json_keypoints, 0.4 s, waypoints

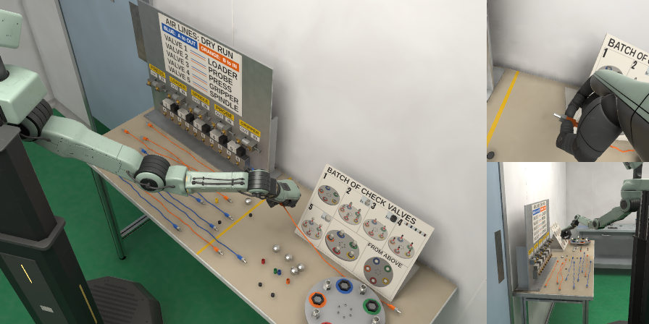R 288 -755 145, 14 11 -98, 64 -77 0, 0, tips 23 41 128, 25 66 131, 8 54 76, -13 52 67. Base. Camera -844 -903 1464, 69 18 -70, 25 -97 0
{"arm": {"points": [271.4, -768.1, 263.2, 281.2, -747.2, 145.0, 294.0, -762.6, 145.1], "thumb": [23.2, 40.9, 128.2], "index": [24.7, 66.1, 131.1], "middle": [8.4, 53.8, 75.9], "ring": [-13.4, 52.0, 67.5]}, "base": [0.0, 0.0, 0.000]}

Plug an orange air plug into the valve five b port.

{"arm": {"points": [271.5, -768.8, 303.5, 281.2, -747.8, 185.3, 294.2, -763.6, 185.4], "thumb": [24.7, 54.4, 121.7], "index": [27.7, 52.6, 123.1], "middle": [8.4, 54.3, 76.3]}}
